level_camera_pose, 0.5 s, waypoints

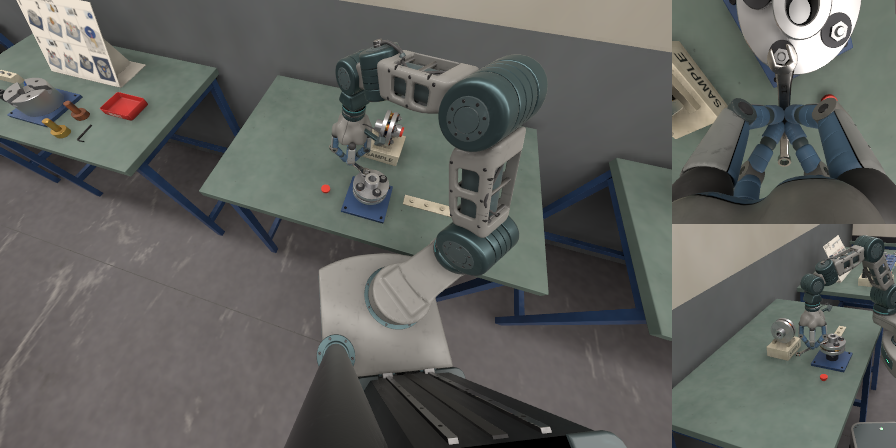R 44 562 494, 0 100 0, -100 0 0, 7, tips 0 -13 157, 14 0 157, 0 13 158, -12 0 158. Base. Camera 685, 0 91 42, 100 0 0
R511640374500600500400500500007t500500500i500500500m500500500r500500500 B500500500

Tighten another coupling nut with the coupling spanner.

R516640377500600500407500536000t500529479i458500464m500457463r542500463
